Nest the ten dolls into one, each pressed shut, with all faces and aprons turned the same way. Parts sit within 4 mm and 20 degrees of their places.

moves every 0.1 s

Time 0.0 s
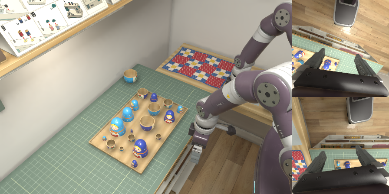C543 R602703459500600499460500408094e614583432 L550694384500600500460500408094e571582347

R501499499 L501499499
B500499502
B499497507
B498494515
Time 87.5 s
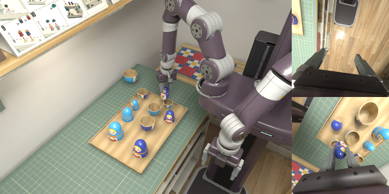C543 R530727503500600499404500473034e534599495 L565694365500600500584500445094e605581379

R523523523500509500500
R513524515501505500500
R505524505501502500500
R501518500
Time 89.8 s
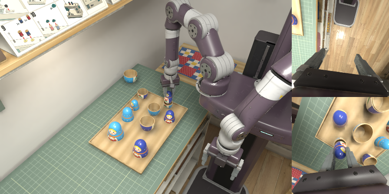C543 R534739509500600500402500479034e536613506 L565694365500600500584500445094e604581379

R501504499
R501507498
R501507499
R501509499
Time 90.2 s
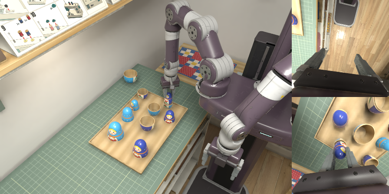C543 R534742508500600500402500479034e536616506 L565694365500600500584500445094e606582379

R501509500
R501509499
R502508499
R501507500
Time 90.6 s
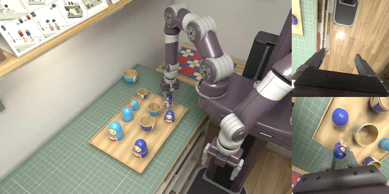C543 R534746508500600500402500479034e535620507 L565694365500600500584500445094e606582379

R500507500
R500505499
R501502499
R501500499
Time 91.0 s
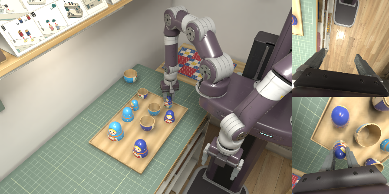C543 R534749508500600500402500479034e535622508 L565694365500600500584500445094e606582379

hold
hold
R501499499500500500514
hold
hold
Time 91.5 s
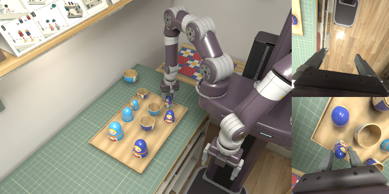C543 R534749508500600500402500479048e535622508 L565694365500600500584500445094e606582379

hold
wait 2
R500493500
R499486500500501500506
R495480499500504500500
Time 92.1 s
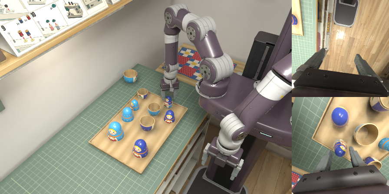C543 R534745508500600500402500480054e535620507 L565694365500600500584500445094e606582379

R489479499500508500500
R478484499500514500500
R468493498500517500500
R461497498500519500500
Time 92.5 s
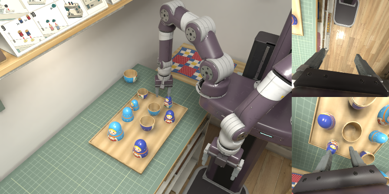C543 R524740508500600500400500501054e530614502 L565694365500600500584500445094e606582379

R457498499500519500500e476503484
R456499500500519500500 Le499500500
R455498500500520500500e480507480
R454499499501519501500 Le496497499
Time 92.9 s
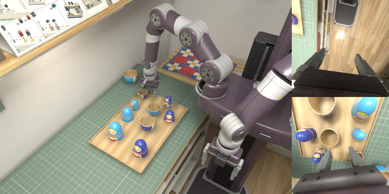C543 R505740507500600500404500529054e519615496 L565694365500600500584500445094e606583379

R455502497500519501500
R456502499500519501500
R461507499500518501500
R473512500500512501500
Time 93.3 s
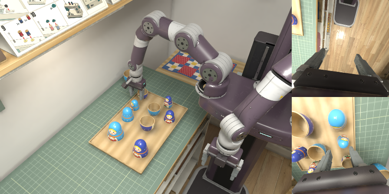C543 R487742507500600500415500553054e511620490 L564694365500600500584500445094e605582379

R486517500500506501500
R495515500500503501500
R499510500
R501505499
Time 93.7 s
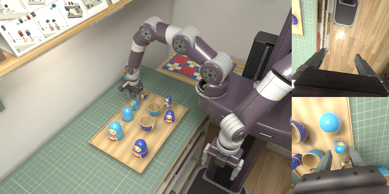C543 R485748507500600500417500556054e509627490 L565694365500600500584500445094e606582379

hold
R501499500
hold
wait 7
R501503500
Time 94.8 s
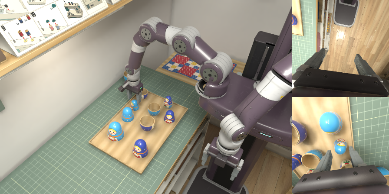C543 R485749507500600500417500556054e509628490 L564694365500600500584500445094e606582379

R501507500
R501510500
R502512500
R502512501
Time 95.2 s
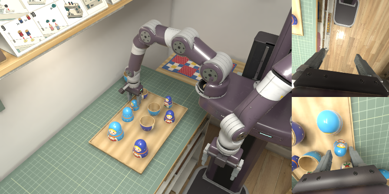C543 R485753507500600500417500556054e508632491 L564694365500600500584500445094e606582379

R501510501
R501507500
R501505499
hold
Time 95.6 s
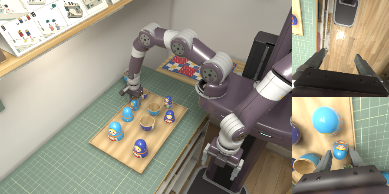C543 R485757507500600500417500556054e508635492 L564694365500600500584500445094e606582379

hold
R501499500500500500460
R502499500500500500460
R501499500500500500460
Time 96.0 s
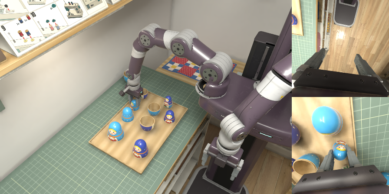C543 R485757507500600500417500556041e508635492 L565694365500600500584500445094e606582379

R501499499500500500490
R501499499500500500490
R501499500500500500490
R501499500
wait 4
R501493499
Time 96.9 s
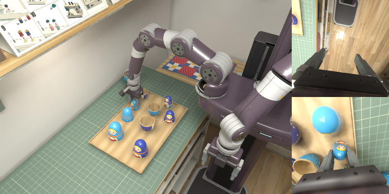C543 R485757507500600500417500556041e508635492 L564694365500600500584500445094e606582379

R501486499
R502474499
R504465499500499500500
R510461500500498500500
